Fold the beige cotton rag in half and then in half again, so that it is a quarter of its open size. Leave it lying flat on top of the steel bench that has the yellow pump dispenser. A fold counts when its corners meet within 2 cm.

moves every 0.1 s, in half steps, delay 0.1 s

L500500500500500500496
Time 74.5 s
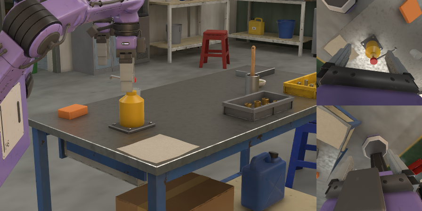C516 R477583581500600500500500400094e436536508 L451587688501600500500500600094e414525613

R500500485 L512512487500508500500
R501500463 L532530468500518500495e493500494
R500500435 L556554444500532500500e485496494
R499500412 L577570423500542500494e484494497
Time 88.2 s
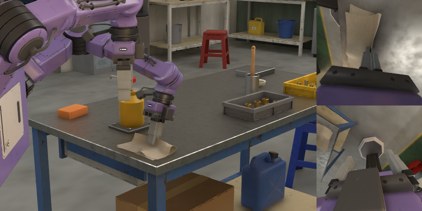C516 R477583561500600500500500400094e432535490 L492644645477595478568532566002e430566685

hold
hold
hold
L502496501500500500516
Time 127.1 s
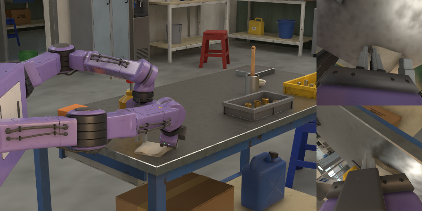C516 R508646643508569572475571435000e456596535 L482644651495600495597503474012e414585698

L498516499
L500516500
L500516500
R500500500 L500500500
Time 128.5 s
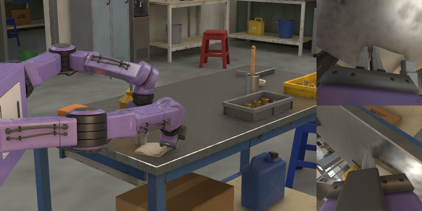C516 R508646643508569572475571435000e456596535 L482646651494600495596505474011e415585698

L507502498
L507500498
L507500498
L507500498
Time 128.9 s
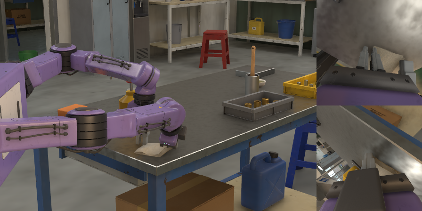C516 R508646643508569572475571435000e456596535 L483646650494600495597505474011e416585698

L507500498
hold
hold
hold
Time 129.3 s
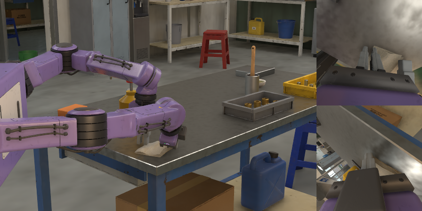C516 R508646643508569572475571435000e456596535 L484646650494600495596505474011e417585697

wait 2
R500496500
R500492500
R503486497
R507480496
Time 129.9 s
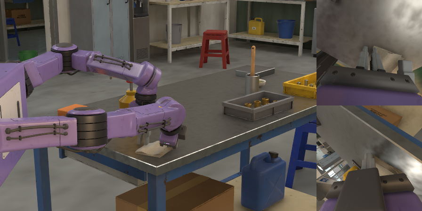C516 R508645643508569572475571435000e456596535 L484646650494600495596505474011e417585697

R511476493
R512476493
R510482495
hold
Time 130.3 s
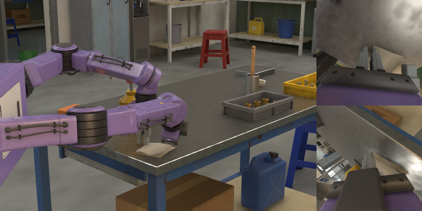C516 R509642642508569572475571435000e456594535 L484646650494600495596505474011e417585697

hold
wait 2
L500496500
L502490499499502498517
L513486500500508487500
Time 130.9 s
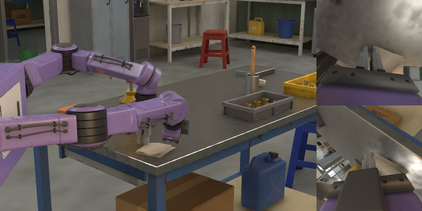C516 R510641642508569572475571435000e456594535 L484646650494600495596505474012e417585697

L525486501499516477523
L535492502500522466500
L539498503498524464500
L531500501500520471500
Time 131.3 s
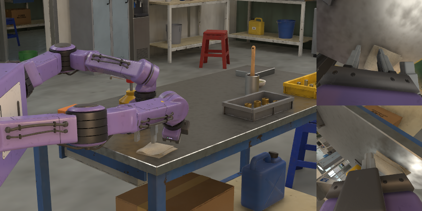C516 R510641642508569572475571435000e456594535 L487644650502600495595496468046e415585698

hold
L508500500
hold
hold
